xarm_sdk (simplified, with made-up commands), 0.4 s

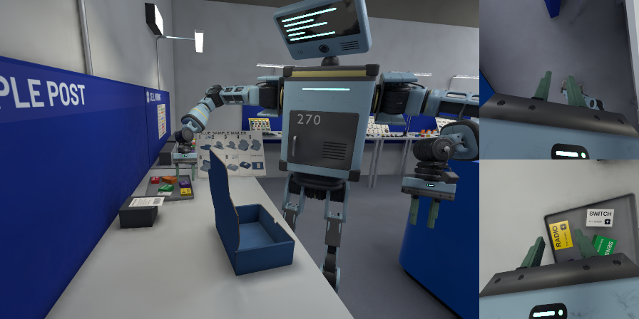R 227 -574 86, 30 23 -93, 63 -78 1, 59. L 327 324 139, 27 -1 -96, 0 -100 1, 30. Base. Camera 1091 87 460, -89 -39 -25, -41 91 3
right.set_servo_cartesian([227.2, -574.2, 85.6, 179.4, -22.0, 39.4])
right.set_gripper_position(455)
left.set_servo_cartesian([327.5, 323.9, 139.0, 179.7, -15.6, -0.2])
left.set_gripper_position(232)
base.move(0.0, 0.0, 0.0)

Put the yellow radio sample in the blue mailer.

right.set_servo_cartesian([225.4, -575.6, 34.8, 179.2, -22.0, 39.7])
right.set_gripper_position(433)
left.set_servo_cartesian([327.7, 323.0, 139.1, 179.7, -15.5, -0.2])
base.move(-0.1, -0.4, 0.0)
